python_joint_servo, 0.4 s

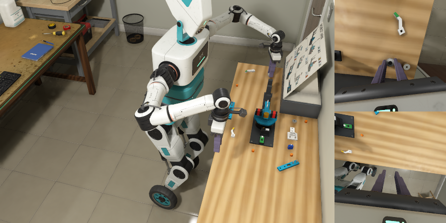R joints 115 75 -94 102 -79 108 18, 401 -419 1061, 0 0 -100, 17 -99 0, 33. L joints 96 74 -107 92 -89 79 -138, 439 463 868, 0 0 -100, -42 91 0, 28. Torso joints 356. Base. Camera 672 -1340 2110, -36 65 -67, 89 45 -4
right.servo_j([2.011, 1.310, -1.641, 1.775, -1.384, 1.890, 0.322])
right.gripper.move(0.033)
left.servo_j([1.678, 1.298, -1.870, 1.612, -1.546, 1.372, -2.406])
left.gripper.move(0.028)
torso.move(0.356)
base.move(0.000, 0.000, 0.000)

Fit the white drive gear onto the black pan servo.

left.servo_j([1.722, 1.312, -1.834, 1.624, -1.534, 1.451, -2.408])
left.gripper.move(0.000)
